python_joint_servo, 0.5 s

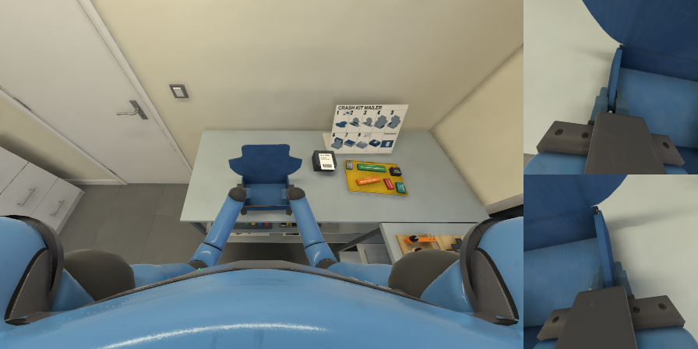R joints -11 0 83 -6 -54 12, 526 -144 28, 49 2 -87, 2 -100 -1, 17. L joints -19 -1 88 -12 -58 24, 521 104 53, 52 1 -85, 2 -100 0, 15. Torso joints 845. Base. Head 0 58. Camera 93 1 907, 53 0 -85, 0 -100 0
right.servo_j([-0.197, -0.004, 1.451, -0.097, -0.943, 0.212])
right.gripper.move(0.017)
left.servo_j([-0.335, -0.012, 1.530, -0.214, -1.013, 0.425])
left.gripper.move(0.015)
torso.move(0.845)
base.move(0.000, 0.000, 0.000)
head.move(0.000, 1.013)

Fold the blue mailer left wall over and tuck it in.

right.servo_j([-0.198, -0.004, 1.410, -0.110, -0.885, 0.229])
left.servo_j([-0.331, 0.004, 1.492, -0.211, -0.999, 0.426])
left.gripper.move(0.014)
torso.move(0.844)
base.move(0.000, 0.000, 0.001)
